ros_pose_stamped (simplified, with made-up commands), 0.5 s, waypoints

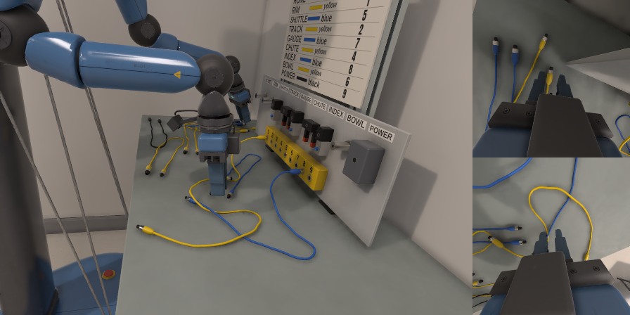R 376 -267 76, 13 -6 -99, -39 -92 0, 18. L 612 327 64, 41 10 -91, 22 -97 0, 27. Base. Camera 241 -778 362, 28 88 -38, 96 -26 12
right_pose: {position: {x: 0.3762, y: -0.2669, z: 0.0759}, orientation: {x: 0.977, y: -0.199, z: 0.071, w: 0.015}}
right_gripper: {position: 0.0184}
left_pose: {position: {x: 0.6122, y: 0.3269, z: 0.0641}, orientation: {x: -0.970, y: -0.110, z: -0.213, w: 0.025}}
left_gripper: {position: 0.0272}
base: {forward: 0.0000, left: 0.0000, turn_left: 0.000}

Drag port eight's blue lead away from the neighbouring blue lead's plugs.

right_pose: {position: {x: 0.3838, y: -0.2805, z: 0.0684}, orientation: {x: 0.876, y: -0.477, z: 0.064, w: 0.035}}
base: {forward: -0.0001, left: -0.0001, turn_left: 0.000}
